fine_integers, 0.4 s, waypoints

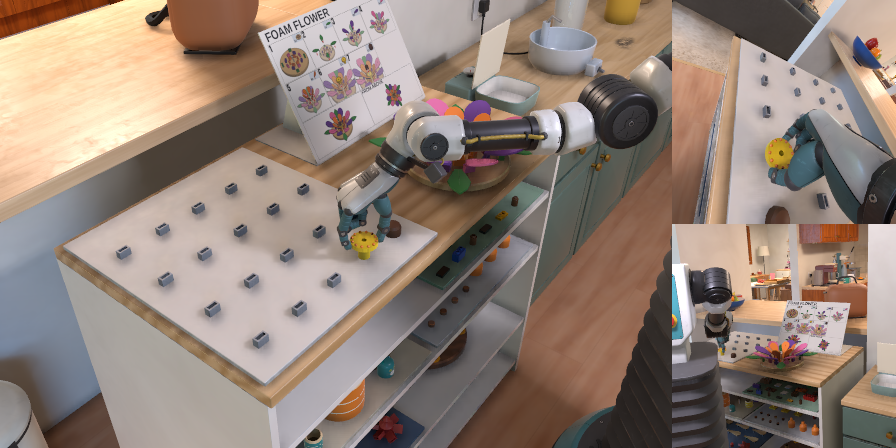R 685 -156 46, 0 0 -100, 96 27 0, 28, tips 15 15 124, 14 73 125, 7 43 67, -10 40 59, -21 40 54. Base. Camera 796 781 774, -6 -80 -59, -100 8 -2
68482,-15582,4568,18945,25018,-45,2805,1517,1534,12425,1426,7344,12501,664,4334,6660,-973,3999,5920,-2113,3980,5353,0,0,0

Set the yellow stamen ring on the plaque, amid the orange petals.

68482,-15582,4968,19073,24964,63,1307,1534,3101,12144,1621,5868,12214,664,4333,6408,-972,4136,5649,-2107,4069,5194,8,29,3
